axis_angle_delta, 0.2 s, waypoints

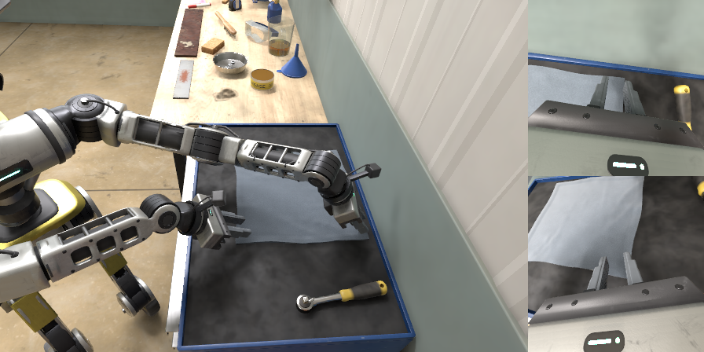R 471 312 43, 34 72 -61, 90 -43 0, 28. L 669 515 44, 46 38 -80, 63 -77 0, 28. Camera 777 -21 682, -42 55 -72, 75 65 6

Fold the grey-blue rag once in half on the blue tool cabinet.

right position: 0.0 0.0 -0.5
left position: 0.0 0.1 -0.5; rotation: 0.70 0.06 -0.71 0.7
